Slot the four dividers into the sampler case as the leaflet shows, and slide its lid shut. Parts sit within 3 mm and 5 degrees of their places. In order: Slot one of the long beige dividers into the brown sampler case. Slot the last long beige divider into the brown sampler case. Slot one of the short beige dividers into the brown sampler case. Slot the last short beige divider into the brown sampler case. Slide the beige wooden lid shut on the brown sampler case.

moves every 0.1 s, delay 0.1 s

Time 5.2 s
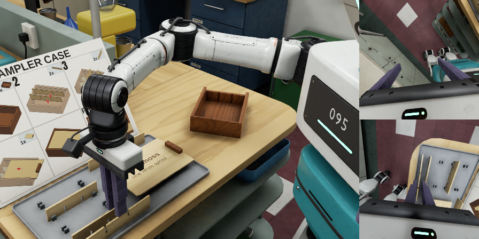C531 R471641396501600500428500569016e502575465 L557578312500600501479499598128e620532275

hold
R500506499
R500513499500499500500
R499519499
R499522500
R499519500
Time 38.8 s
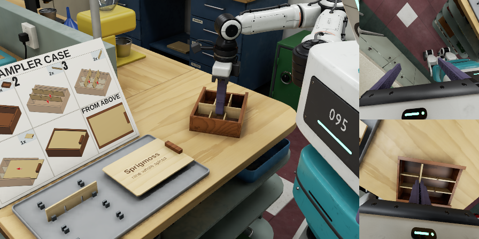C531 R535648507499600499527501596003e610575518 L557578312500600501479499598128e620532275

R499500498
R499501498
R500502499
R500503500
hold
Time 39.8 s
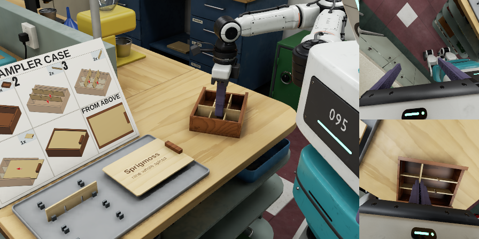C531 R535650506499600500527501596003e609575518 L557578312500600501479499598128e620532275

R500505500500500500514
R499502500500500500511
hold
hold
R500500500
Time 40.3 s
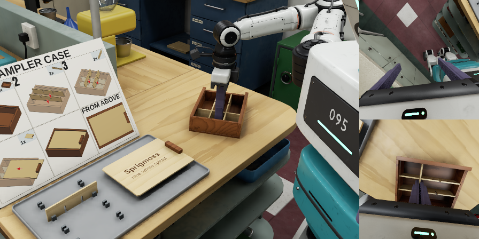C531 R535652506499600500527501596003e609575519 L557578312500600501479499598128e620532275

hold
hold
hold
R500491500e501504500
R500480499
R499467498
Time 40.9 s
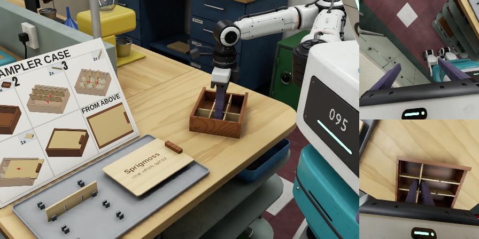C531 R535651506499600500527501596014e609575519 L557578312500600501479499598128e620531275

R497460496500499499508
R486469485500495499500
R474484473500491500500e461504514
R463495463500488500500e444506516
R458500458500487500500e432507513
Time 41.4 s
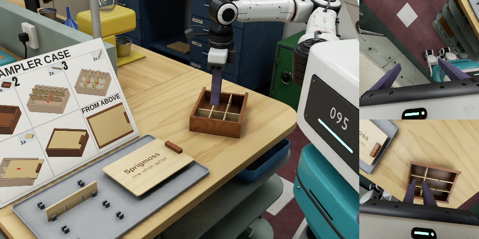C531 R526635497499600500517500598022e594576524 L557578312500600501479499598128e620532275

R457503457500486499500
R458504457500485500500
R457504456499485500500
R456502456499486501500
R456501456500486501500
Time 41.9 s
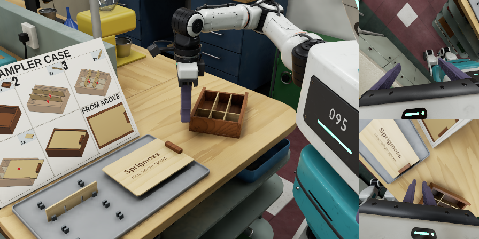C531 R505636476501600500493500600022e562581524 L557578312500600500479500598128e620532275

R457501456500486501500
R458501456500485501500e444509468
R459501456500485501500
R458500456500486501500
R457500456500486501500
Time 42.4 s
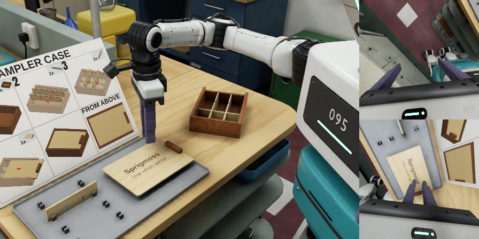C531 R482637452501600500466500594022e528587508 L557578312500600500479500598128e620532275

R456501457500486501500
R456503457500485501500
R456503457499485501500
R456502458499486501500
R459501462500487502500e481491448
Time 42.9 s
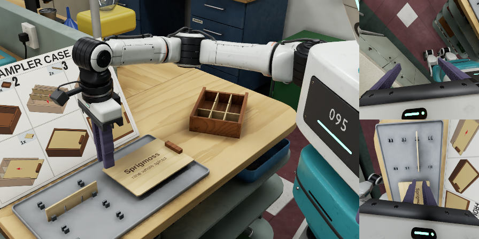C531 R458638428502600500442501581022e507589481 L557578312500600500479500598128e620532275

R465501468500489502500e486489452
R478506480500493502500
R489510491500497502500
R495507499
hold
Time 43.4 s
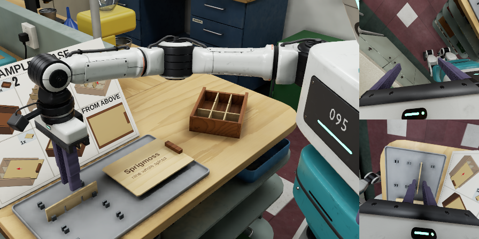C531 R443641414502600501429501571022e501586460 L557578311500600501479499598128e620532275

hold
hold
R500508499499499500500
R501515498
R501520498
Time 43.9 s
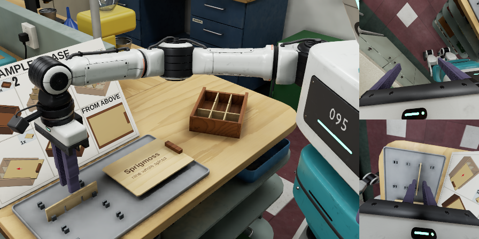C531 R443642413501600500429500570022e501587460 L557578312500600501479499598128e620532275

R501521499
R500518499
R499513499
R500507499
hold
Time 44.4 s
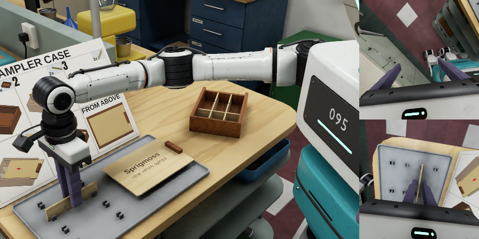C531 R443652413501600500429501570022e501592461 L557578312500600501479499598128e620532275

hold
R500499500500500501478
hold
R500500500500500500500
hold
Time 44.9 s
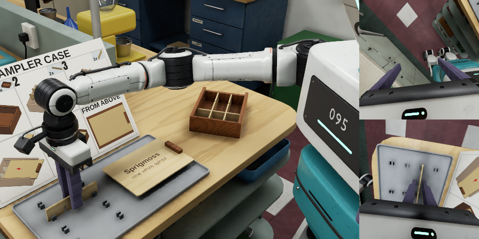C531 R443652413500600500429500570021e501592461 L557578312500600501479499598128e620532275

hold
hold
hold
hold
R500491500
R500480500
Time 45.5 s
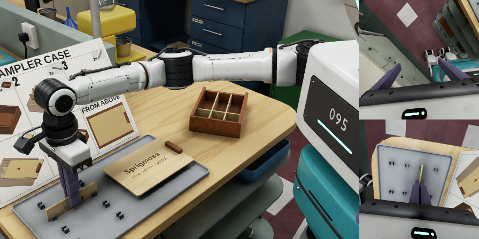C531 R443652413500600500429500570003e501592461 L557578312500600501479499598128e620532275

R501466500
R504458504500501500500
R513465515500505500500e503483521
R523481528500508500500
R533494539500510500500
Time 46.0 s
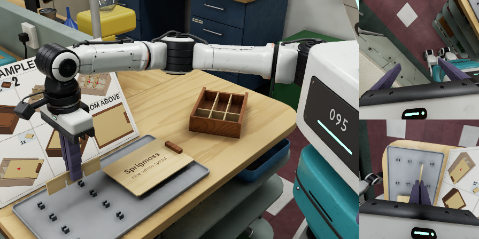C531 R447635417499600500432499573003e501585465 L557578311500600501479499598128e620532275

R539500545500512499500
R541501546500513499500
R540501545500513499500
R540501545500513499500
R540500546500513499500
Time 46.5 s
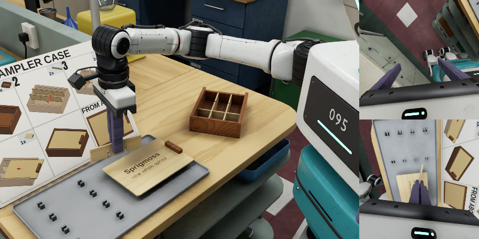C531 R468634440497600500450499587003e514587494 L557578312500600501479499598128e620532275

R541500546500513499500
R541501545500513499500
R539501546500514500500
R539502547500514500500
R539501547500513500500
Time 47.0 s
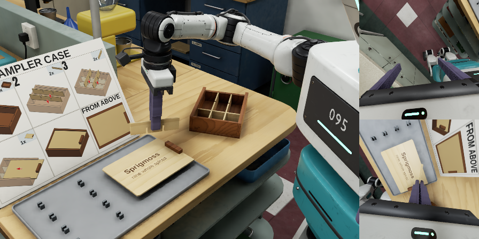C531 R490634465496600500474499597003e540585516 L557578312500600501479499598128e620532275

R539501546500513500500
R540500545500513500500e568485514
R541500544500513500500e570488507
R540499546500513500500e569491500
R540498547500512500500
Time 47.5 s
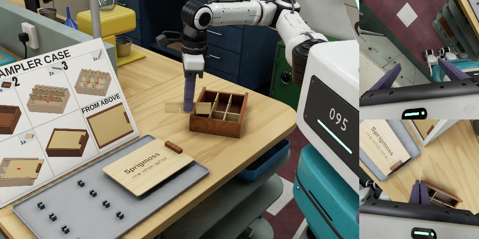C531 R512634490495600501498499600003e577578526 L557578312500600501479499598128e620532275

R540499546500513500500
R540500545500513500500
R537501543500512501500e550501481
R533503539500511501500e539504482
R523508527500508500500e523504488
